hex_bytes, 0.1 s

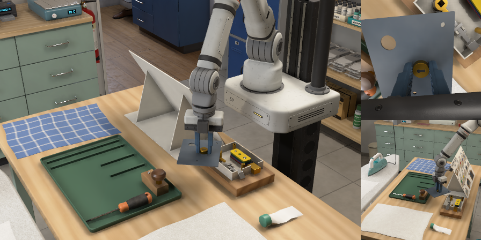R 54 802 1303, -1 100 -1, 99 0 -14, 24. Base. Camera 933, -1 47 88, 100 2 0

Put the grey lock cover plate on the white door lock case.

8A195082F8027FA60DDE7800800800
